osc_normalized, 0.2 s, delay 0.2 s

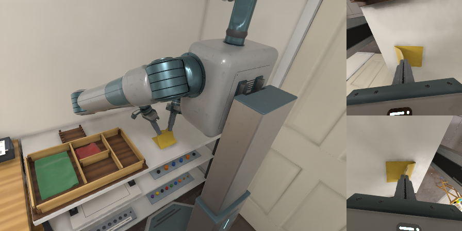R 426 -108 74, -28 37 -89, -95 0 30, 2. L 427 -22 79, -28 -38 -88, 95 -1 -30, 2. Base. Camera -319 550 855, 62 -56 -56, -60 -79 12

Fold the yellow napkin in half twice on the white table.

[0.047, -0.003, -0.065, 0.001, 0.088, 0.011, 1.00, 0.051, 0.003, -0.067, 0.012, 0.093, -0.003, 1.00, 0.000, 0.000, 0.000]
